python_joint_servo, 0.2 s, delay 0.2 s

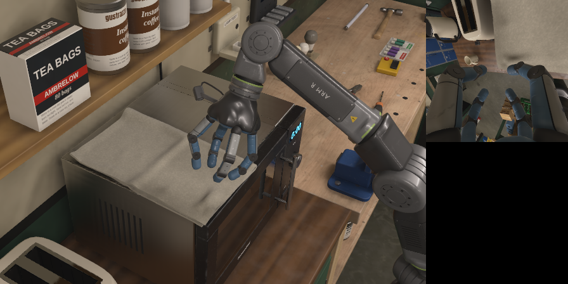R joints -4 18 -54 49 -134 -109 -20, 479 -143 400, 39 28 -88, -92 21 -34, 55, tips 0 -36 147, 36 0 146, 0 36 147, -36 0 147. Camera 702 626 1093, -21 -76 -62, -97 25 3
arm.servo_j([-0.063, 0.320, -0.944, 0.863, -2.336, -1.897, -0.348])
arm.gripper.move(0.055)
arm.move_thumb(0.000, -0.036, 0.147)
arm.move_index(0.036, 0.000, 0.146)
arm.move_middle(0.000, 0.036, 0.147)
arm.move_ring(-0.036, 0.000, 0.147)

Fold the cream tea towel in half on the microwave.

arm.servo_j([-0.053, 0.323, -0.941, 0.840, -2.326, -1.916, -0.337])
arm.gripper.move(0.057)
arm.move_thumb(0.000, -0.037, 0.147)
arm.move_index(0.037, 0.000, 0.146)
arm.move_middle(0.000, 0.037, 0.147)
arm.move_ring(-0.037, 0.000, 0.147)
